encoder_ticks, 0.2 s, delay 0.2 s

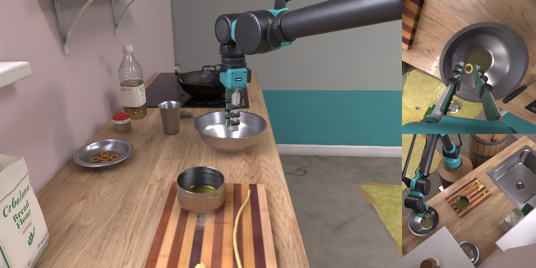R joints -39 21 103 0 90 109, 704 368 99, -1 0 -100, 94 34 -1, 23. Camera -89 367 439, 90 10 -43, 10 -99 -3
1600,2282,3223,2052,3075,3294,23

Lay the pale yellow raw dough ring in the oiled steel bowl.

1614,2353,3296,2050,3072,3279,22
